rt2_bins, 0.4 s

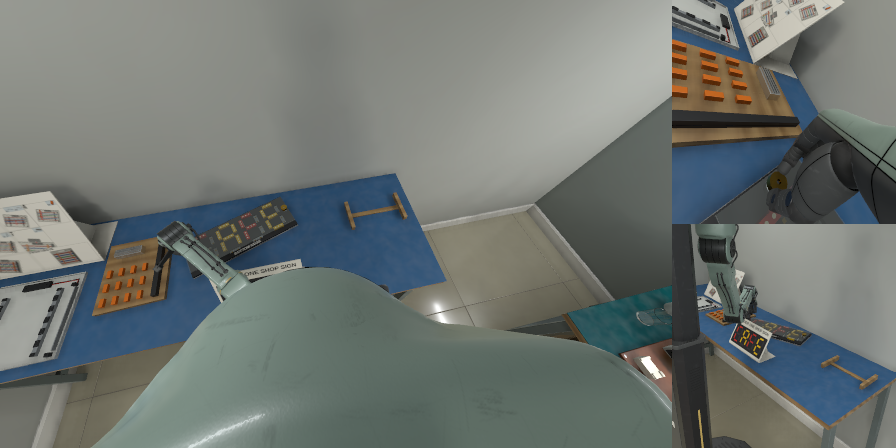R 590 455 53, 0 1 -100, 72 70 1, 10, tips 20 36 148, 21 77 150, 8 54 83, -13 51 75. Base. Camera 96 -18 862, 50 -14 -86, -26 -96 0

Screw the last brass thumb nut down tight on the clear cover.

0 128 128 128 128 128 128 220 120 122 129 133 134 129 128 128 128 128 128 128 128 128 128
